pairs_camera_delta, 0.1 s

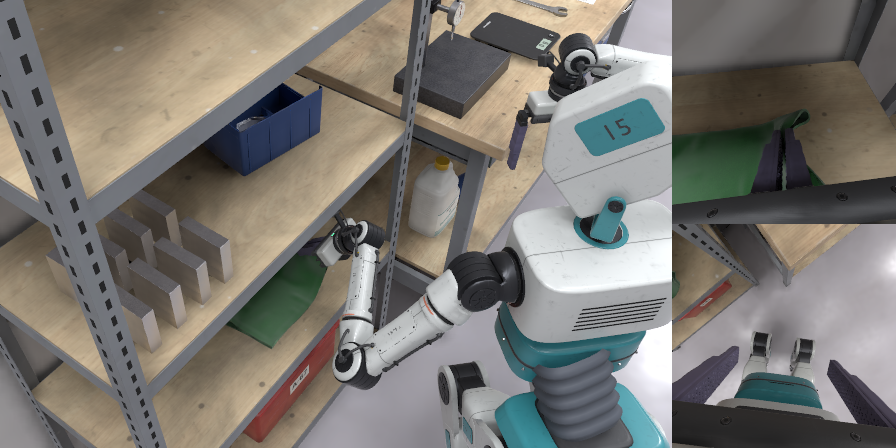R 443 -139 1471, -3 69 72, 98 -11 15, 128. L -86 64 1764, -61 14 78, 55 -63 55, 6. Camera 1949, 3 -69 -72

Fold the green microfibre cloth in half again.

R: position x=+0 y=+0 z=+0 rotation rx=+0.1 ry=+0.0 rz=+0.0 | L: position x=-22 y=+6 z=-45 rotation rx=+4.0 ry=+2.6 rz=-3.1 grip=-6
